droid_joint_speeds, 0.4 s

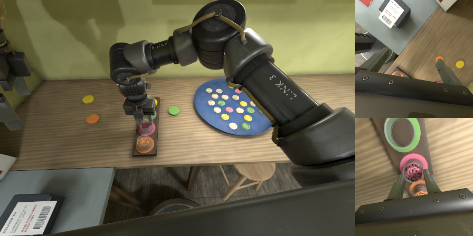R joints 105 -13 -111 79 -68 19 13, 495 76 73, 0 0 -100, -17 -98 0, 43. L joints 156 25 -133 122 -77 49 93, 383 305 327, -11 28 -95, 93 36 0, 110. Torso joints 655. Base. Head -9 52. Camera 125 -11 544, 61 -9 -78, -15 -99 0

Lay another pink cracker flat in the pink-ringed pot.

[0.03, 0.06, 0.01, 0.07, 0.00, 0.01, -0.06, 0.51, 0.00, 0.00, 0.00, 0.00, 0.00, 0.00, 0.00, 0.00, 0.000, 0.000, 0.000, 0.000, 0.00, 0.00]
